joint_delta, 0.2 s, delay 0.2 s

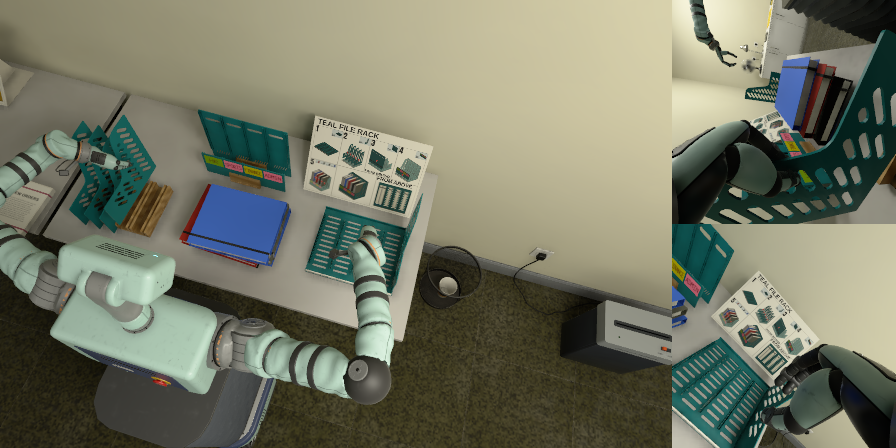R joints 38 125 -39 123 111 -45 41, 394 -419 385, 0 0 -100, 100 0 0, 27, tips 12 20 105, 18 59 105, 3 59 105. L joints 38 89 -44 90 -55 61 49, 484 385 270, 51 -12 -85, 7 99 -10, 0, tips 12 -33 104, 16 -43 106, 4 -44 104. Torso joints 301. Base. Camera -107 -426 1523, 43 8 -90, 28 -96 5

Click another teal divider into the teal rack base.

R500499500499500500500500t500500500i500500500m500500501 L594502494576438480663500t502480491i500514494m500504498 B500500500
